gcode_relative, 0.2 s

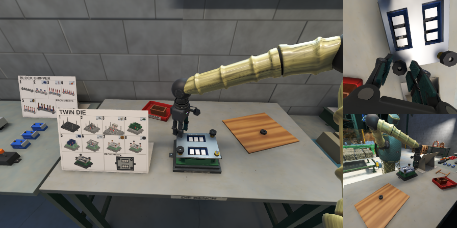R 675 -54 137, 0 -1 -100, -86 52 -1, 45. Base. Camera 137 -2 660, 79 -1 -62, -1 -100 0

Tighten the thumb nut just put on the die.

G91 G1 X0.1 Y-0.1 Z-0.5 A0.0 B0.3 C22.5 S44.8
